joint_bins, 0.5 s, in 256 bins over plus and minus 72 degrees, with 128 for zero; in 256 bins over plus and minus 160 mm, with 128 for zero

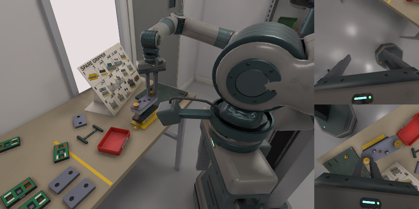R joints 103 38 -95 108 -80 89 -37, 573 -167 137, 0 0 -100, 96 28 0, 23. L joints -14 124 24 113 123 -83 32, 462 430 276, 0 0 -100, 0 -100 0, 128. Torso joints 604. Base. Camera 563 588 604, -2 -81 -59, -100 3 -1

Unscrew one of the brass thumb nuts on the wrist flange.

125 127 133 127 126 132 25 0 128 128 128 128 128 128 128 255 128 128 128 128
